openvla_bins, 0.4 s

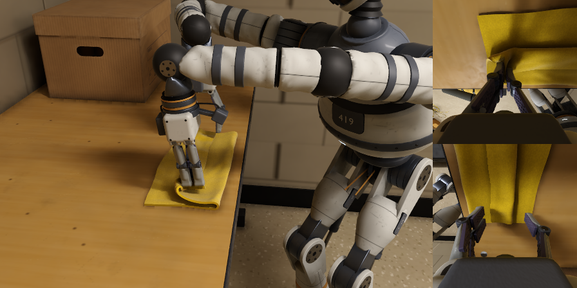R -38 -50 1058, 3 89 45, -99 -3 13, 78. L -46 64 842, 13 89 44, 13 -45 88, 4. Camera 494, 0 -89 -46

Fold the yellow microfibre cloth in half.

128 130 129 129 127 128 166 128 128 128 128 128 128 4
